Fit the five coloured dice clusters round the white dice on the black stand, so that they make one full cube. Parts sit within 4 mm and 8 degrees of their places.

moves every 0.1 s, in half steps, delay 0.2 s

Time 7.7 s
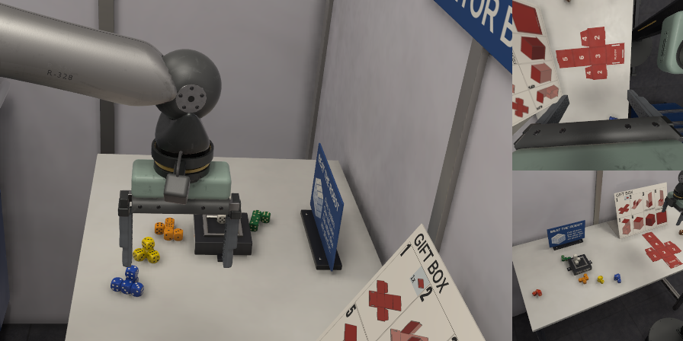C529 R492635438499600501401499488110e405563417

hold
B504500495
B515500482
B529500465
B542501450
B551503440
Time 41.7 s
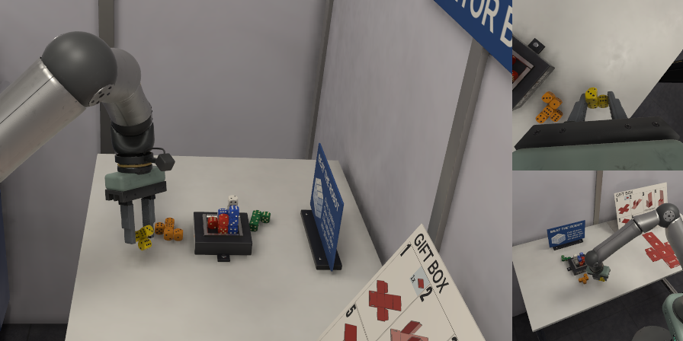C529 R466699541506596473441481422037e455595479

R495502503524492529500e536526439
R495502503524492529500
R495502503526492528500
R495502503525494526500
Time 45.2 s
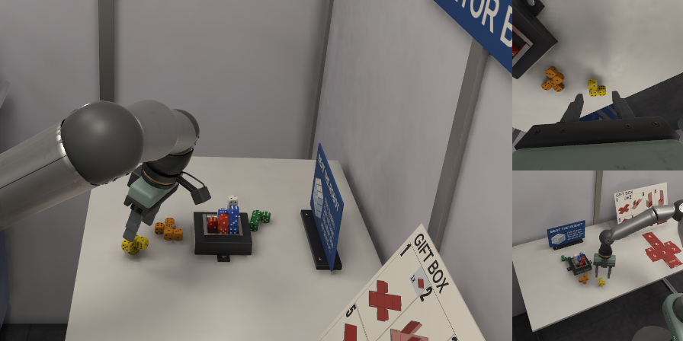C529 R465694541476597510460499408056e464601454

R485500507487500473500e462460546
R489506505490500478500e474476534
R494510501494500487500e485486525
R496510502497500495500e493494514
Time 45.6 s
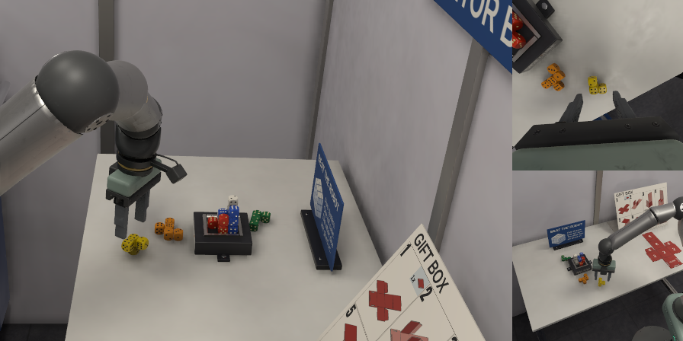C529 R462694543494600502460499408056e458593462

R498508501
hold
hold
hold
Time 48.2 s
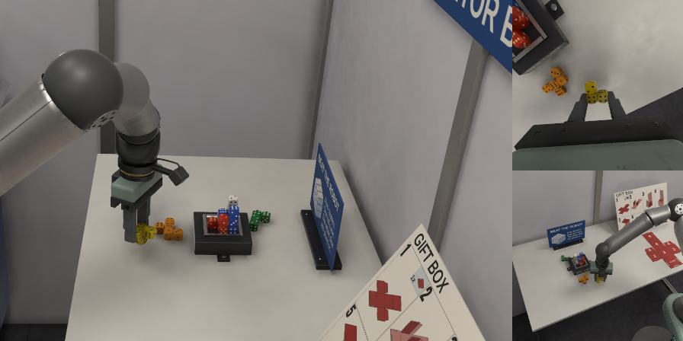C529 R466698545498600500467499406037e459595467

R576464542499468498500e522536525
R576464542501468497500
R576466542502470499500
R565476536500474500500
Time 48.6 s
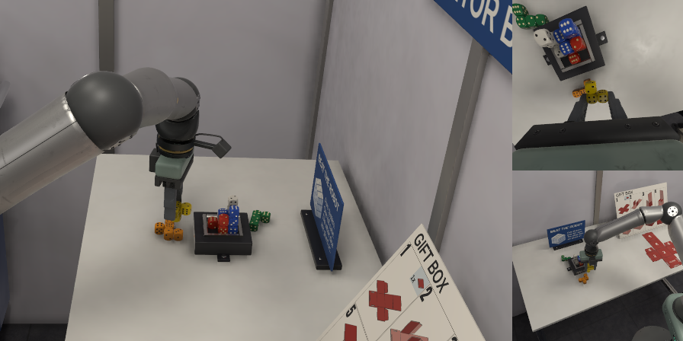C529 R483689554498600499490499401037e464603471

R550486528499480498500
R529496515501488497500
R510504507
R503506501
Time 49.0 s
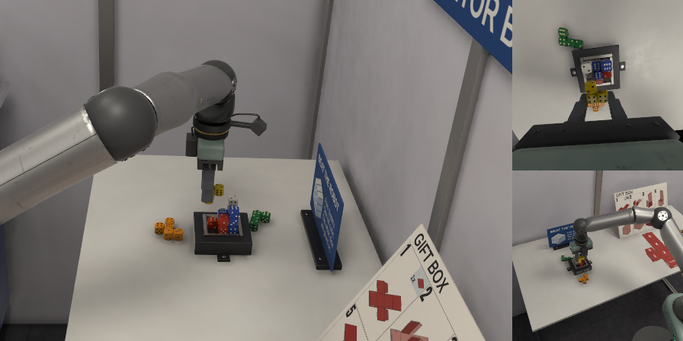C529 R498684562499600499511499401037e468611479

hold
hold
hold
R498504501
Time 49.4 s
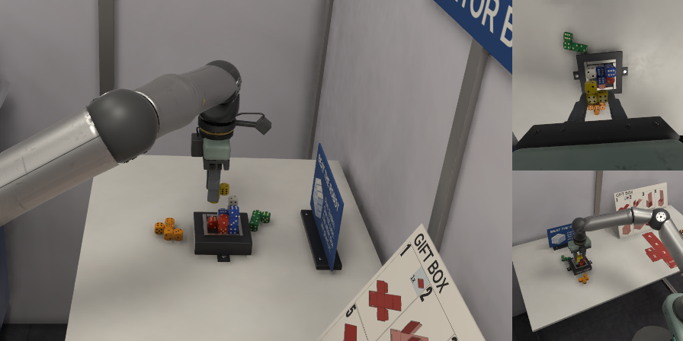C529 R498685563499600499511499401037e468612479

R496510502499500503500
R497520499
R499528498
R500532500
R500534500
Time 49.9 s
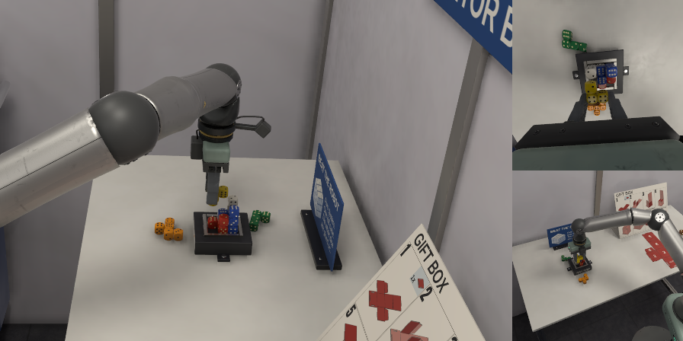C529 R498687563498600499512499401037e468613480

R500528500e508516498
R500518500
R500512500
R500508500
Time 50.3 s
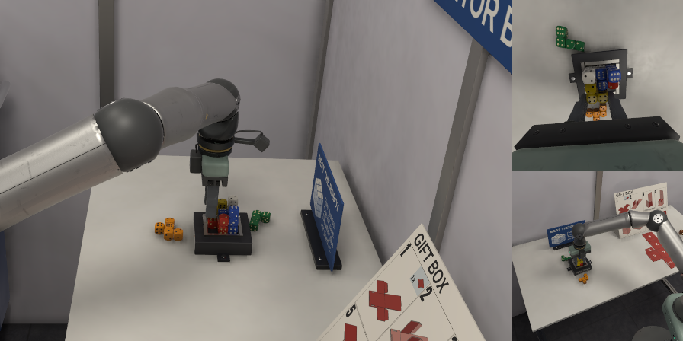C529 R498694563498600499512499401037e470616480

R502506499
hold
R499504498
hold
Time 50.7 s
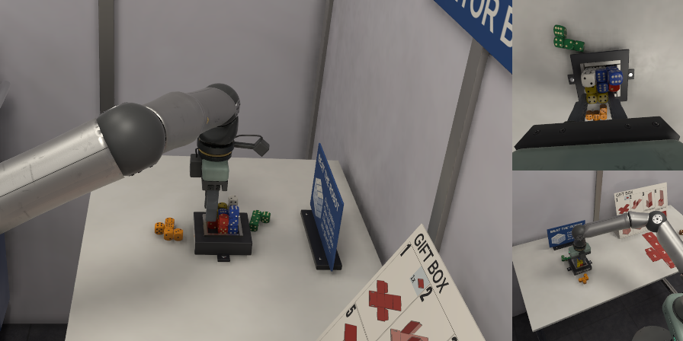C529 R498696563498600499511499401037e470617480

hold
R500502500500500500515
hold
hold
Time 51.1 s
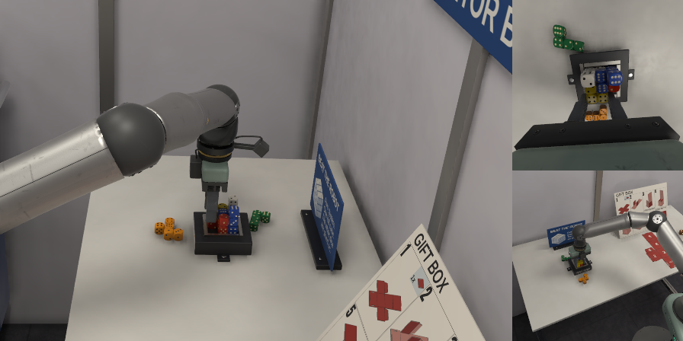C529 R498696563498600499511499401039e470617480

hold
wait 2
R500486500
R500472500
R503458503500506500500
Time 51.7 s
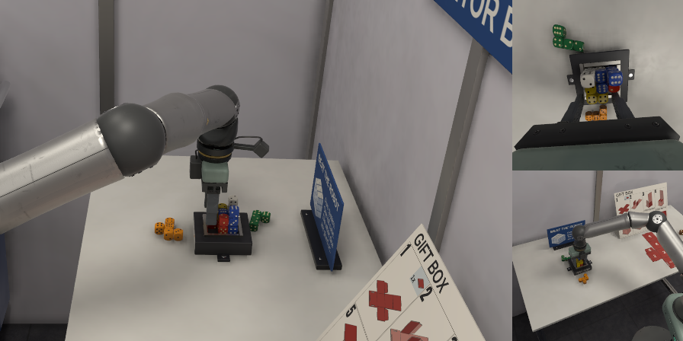C529 R498696563498600499511499401052e470616480

R506452504502514499500
R510458508504524500500
R516472510504532500500
R517486514504536500500e499502507
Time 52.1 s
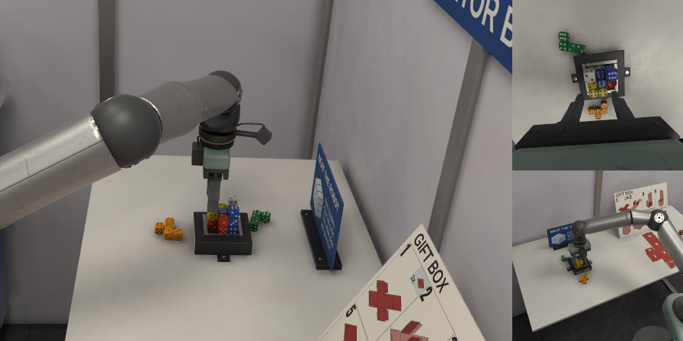C529 R499687563499600501504501400052e468612480

R517494514504536500504
R518498511505536502500
R517498512505536502500
R517498512504538500500
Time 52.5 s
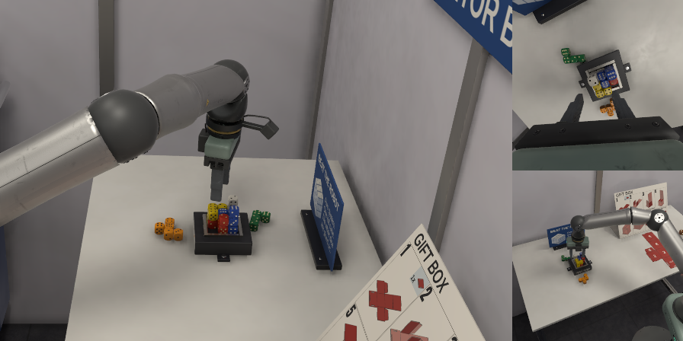C529 R503684566499600504480504402056e468613481

R517498514504538500500
R519498513505536502500
R518498511506536504500
R518498511506536504500
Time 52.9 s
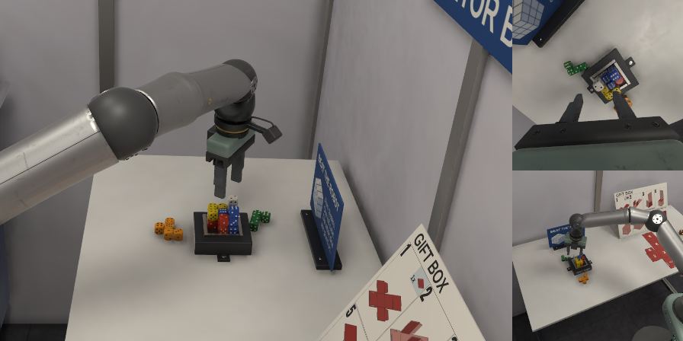C529 R507683569500600509450507414056e467613484

R517498514508536503500
R517500512505536502500e503508505
R517500512506536504500
R517500514506536504500
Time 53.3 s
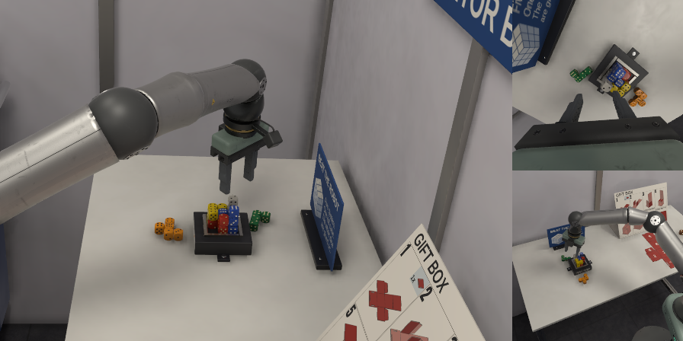C529 R511683572500599514428509432056e467614486

R518500511506536504500
R518500511507536506500
R518502511505536506500
R517510512505536506500
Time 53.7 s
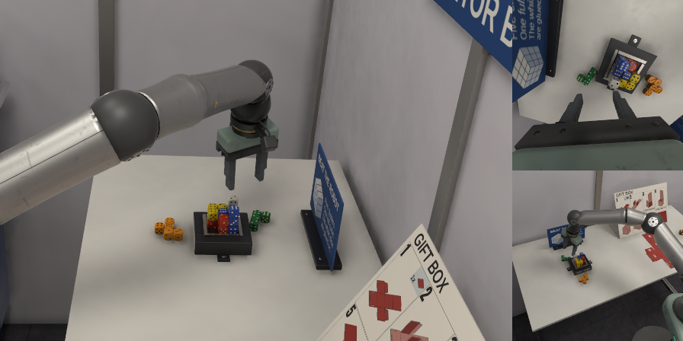C529 R515683574501598518411509455056e467616488

R517520512507536506500
R518532511507536506500
R517540514505536506500
R517544512506534508500
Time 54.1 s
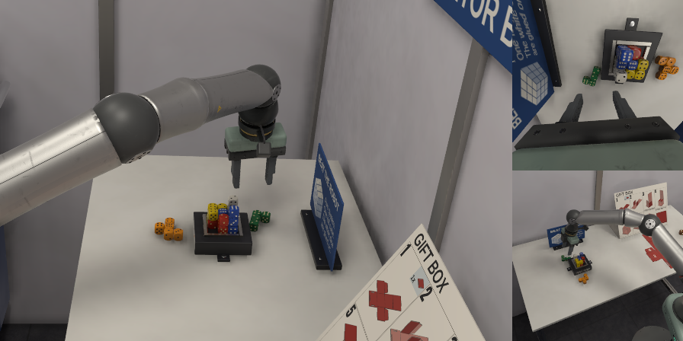C529 R519686577502598522402506482056e468619490

R517544512508532507500
R513540509504526505500
R507534510503516503500
R505522506503508501500
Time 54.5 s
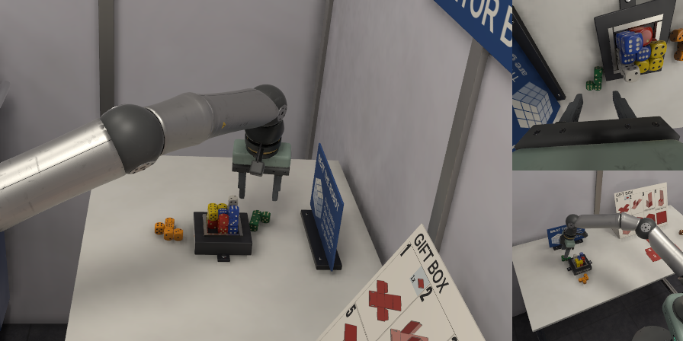C529 R522696580503597526400501508056e469625493

R503510501
R500504500
hold
hold
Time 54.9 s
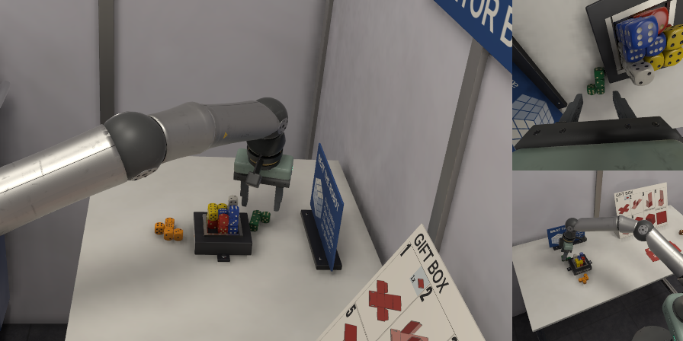C529 R523700581503596527401500513056e469627494

hold
R503514501e507516501
R506528504
R507532506500502500500
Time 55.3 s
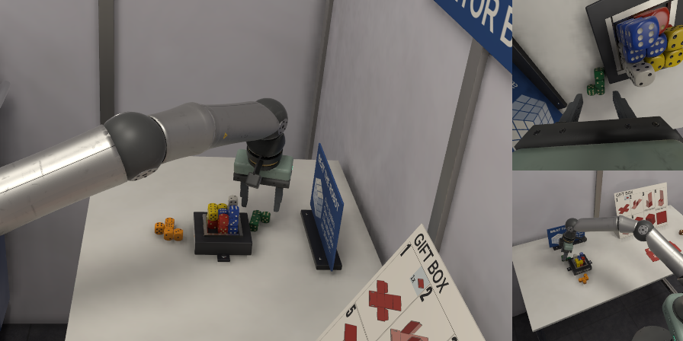C529 R523700581503596527401500513056e469627494

R503528507
R502518504
R501510502
hold
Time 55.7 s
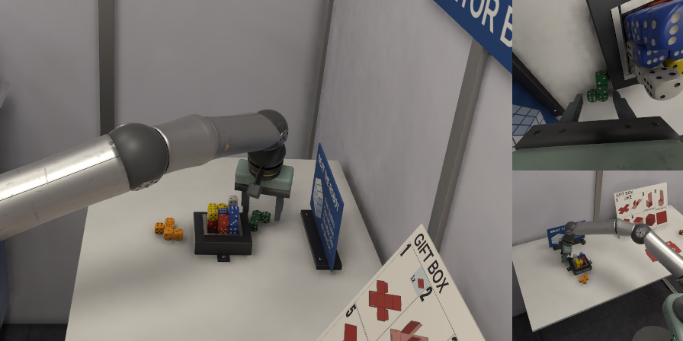C529 R524707582503596527401500514056e470632496

hold
R500500500500500500474
hold
hold
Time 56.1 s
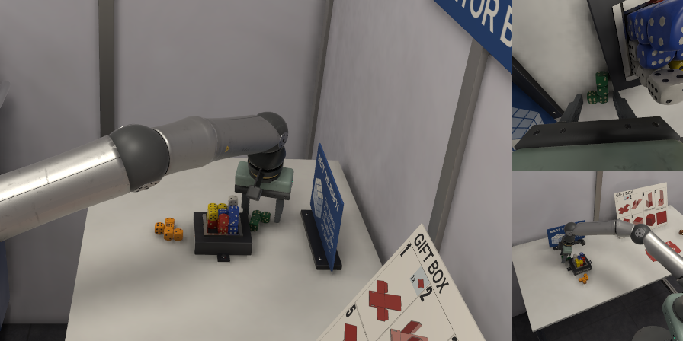C529 R524708582503596527401500514056e470633496

hold
hold
R500500500500500500493
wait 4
R500490500
R500474500
R499450498
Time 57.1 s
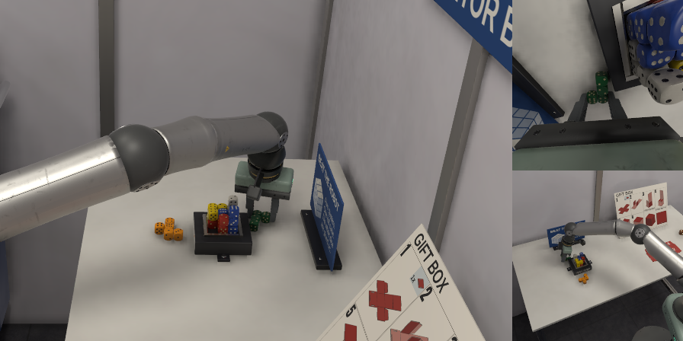C529 R524707582503596527401500514037e470632496

R496430495500498500500
R484416490498494501500
R471412485498490501500
R451430474498482501500
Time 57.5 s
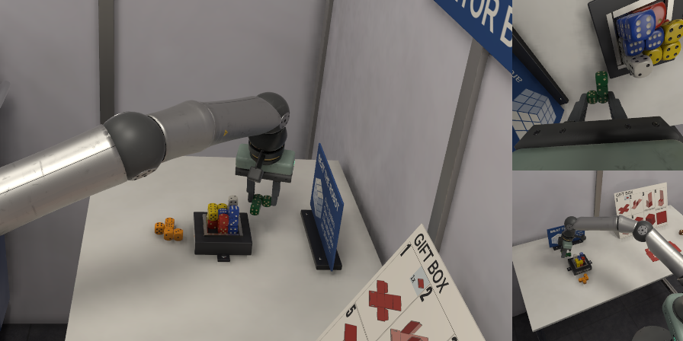C529 R523693581503596527401500512037e468624494

R432458463498476501500e494438439
R422480454498472501500
R412496448498468501500
R408510448498466501500
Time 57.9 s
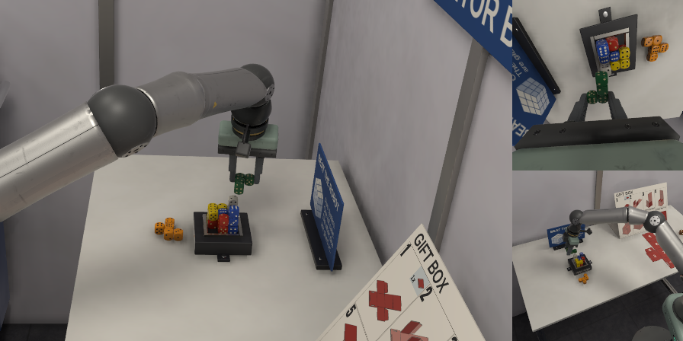C529 R509682573499597526400500495037e466610482

R410522449499468503500
R413534450499468503500
R414542452501468502500e498488453
R417546452501470502500e502494457
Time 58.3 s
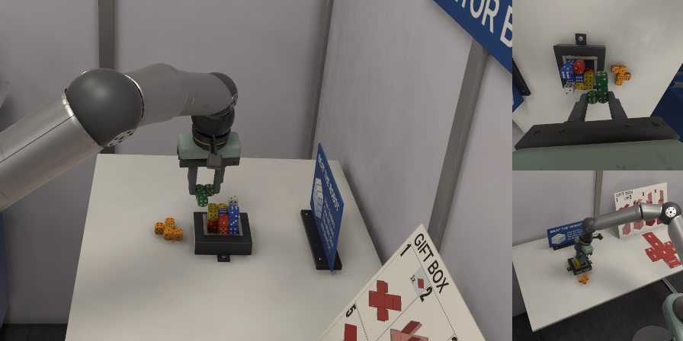C529 R489686562493597524404500470037e463600469

R418548452501470502500
R420548455501470502500
R426550459501474502500
R444548469501480502500
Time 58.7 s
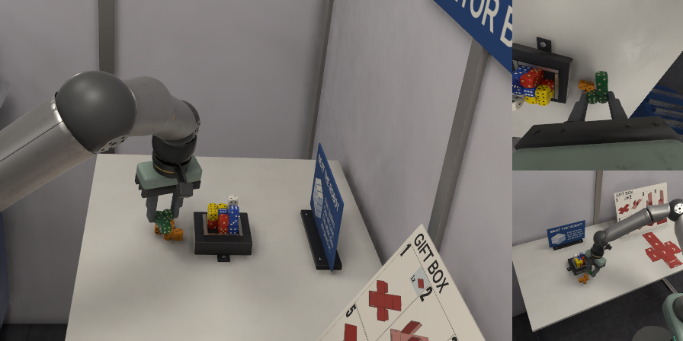C529 R471697552487597522414500449037e463599461

R464544479501486502500
R482534490
R495520498
hold
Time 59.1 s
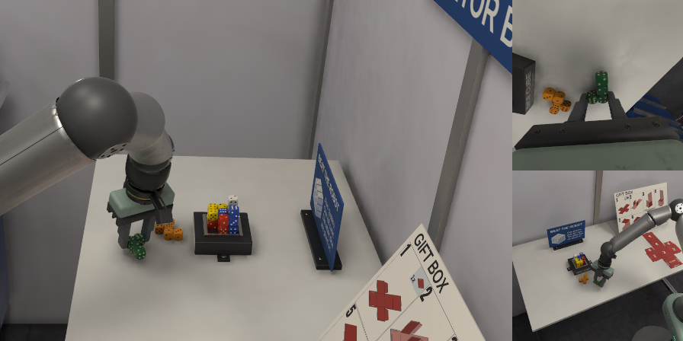C529 R462706547483596521420499440037e464601460

R501502502
hold
hold
hold
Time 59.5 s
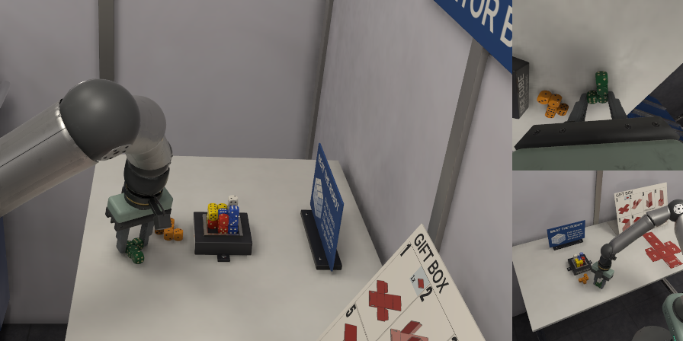C529 R462707547483596521420499440037e464601460

R502500499500500500515
hold
hold
hold
hold
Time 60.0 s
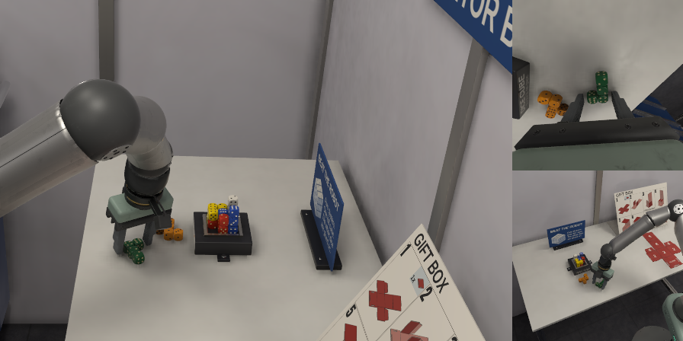C529 R463707547483596521420499440052e464601460

hold
R501490497
R502476495499500498500
R504466494496500495500e487482491
R505464496490500493500e481478502
R503476497482500489500
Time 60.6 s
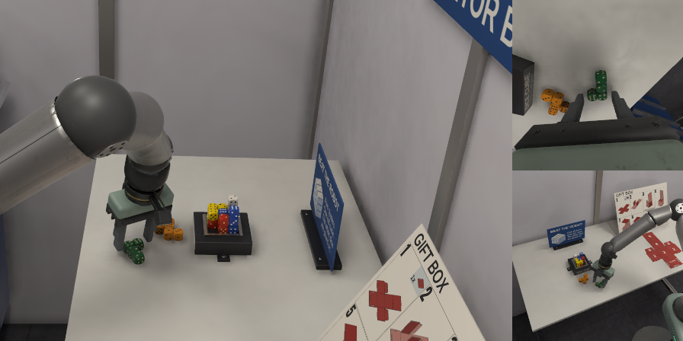C529 R463703546485597520420500440052e463599459

R498488501476500482500
R497498503473500479500
R498500505471500480504
R496498506470500478500
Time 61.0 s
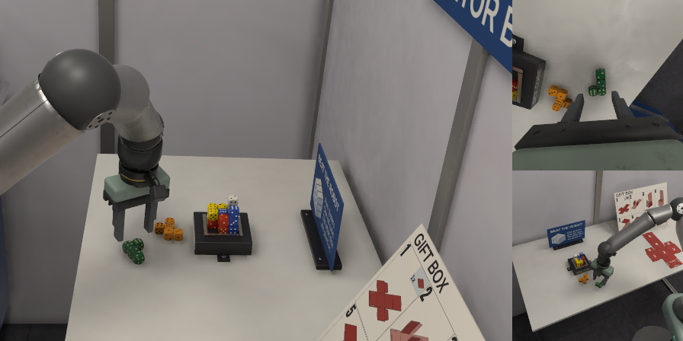C529 R463699546496600504420499440052e456592469

R495498504472500478500
R495498504472500478500
R498498505471500480500
R498498505471500480500
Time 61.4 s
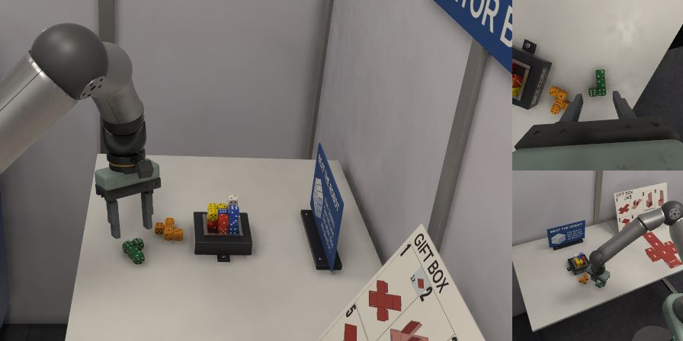C529 R462699547512598482419499441056e450591484

R497498503470500478500
R495498504472500478500
R494498507472500478500e486528559
R496496506470500478500
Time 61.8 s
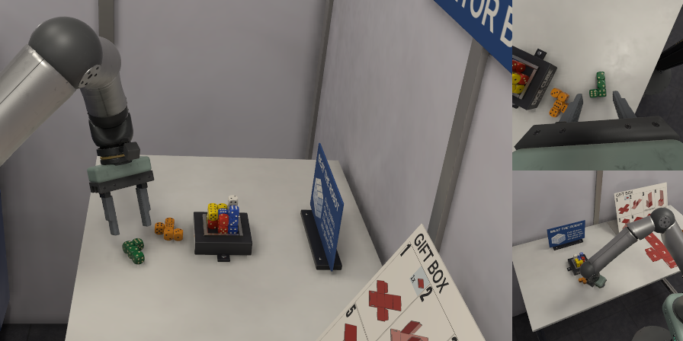C529 R461699549527588461419499441056e445595498

R496498506471500480500
R495496504473498479500
R497496503472498478500
R495498504470500478500
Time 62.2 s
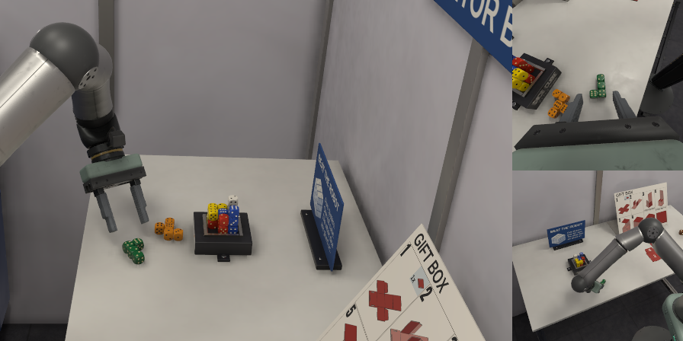C529 R460698550538575446419499441056e443600508

R495500504474500481500
R500504500480500485500
R503508497487500491500
R503510497494500496500
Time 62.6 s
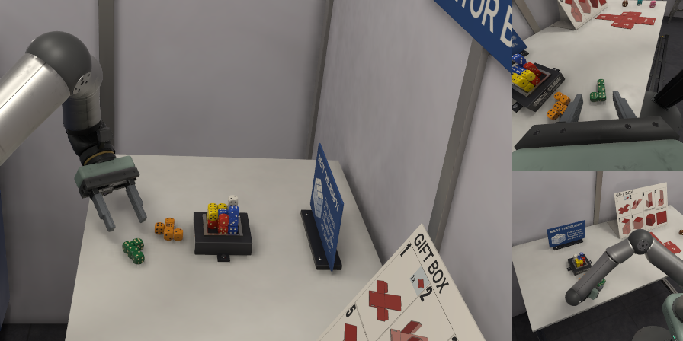C529 R459698551549556433419499441056e438608520

R501506497
hold
hold
hold
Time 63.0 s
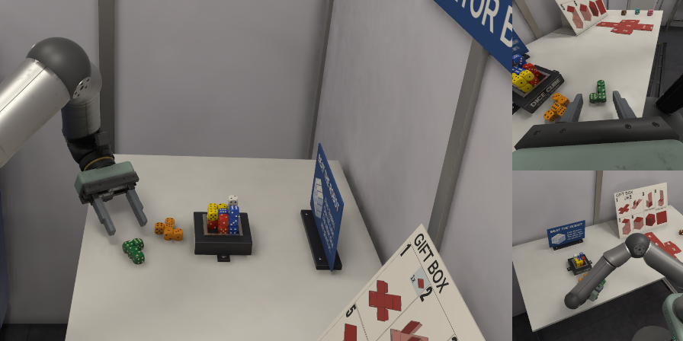C529 R460700550550551430419499441056e437611523

R506512493
R512526488
R514530487
R509526487
R505516491
